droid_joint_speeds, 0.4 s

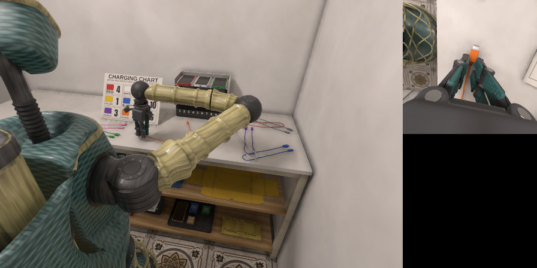R joints 98 40 92 128 98 86 -173, 546 -31 802, 2 10 -99, 99 -17 0, 15. Torso joints 405. Base. Camera -329 -453 1392, 84 11 -54, 15 -99 3

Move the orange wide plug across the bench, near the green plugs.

[-0.26, -0.07, 0.25, 0.04, -0.10, 0.17, -0.02, 0.91, 0.003, 0.000, 0.000, 0.000]
